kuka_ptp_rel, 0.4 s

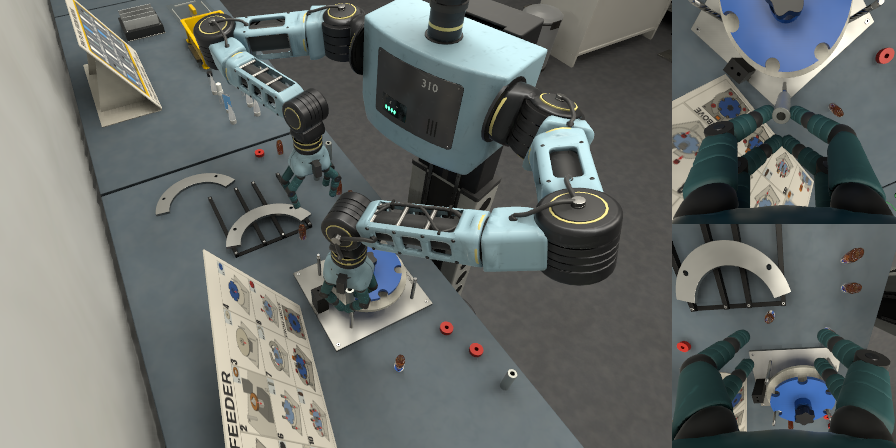R joints 84 53 -95 144 -100 88 112, 281 -134 1002, 0 0 -100, -94 34 -1, 69, tips 18 -43 131, 19 43 131, -19 43 131, -19 -43 131. L joints 105 39 -113 113 95 -73 9, 421 122 1003, 0 0 -100, -47 88 0, 13, tips 18 12 131, 19 -17 131, -19 -8 130, -19 4 129. Torso joints 776. Base. Camera 749 446 1753, -45 -48 -76, -72 70 -2

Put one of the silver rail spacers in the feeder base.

R: PTP_REL {A1 -0.01, A2 0.05, A3 -0.01, A4 -0.01, A5 -0.01, A6 -0.02, A7 -0.05}
R: GRIP(69.7)
L: PTP_REL {A1 -1.02, A2 1.91, A3 -0.25, A4 0.73, A5 -0.89, A6 1.90, A7 -0.88}
L: GRIP(0.2)
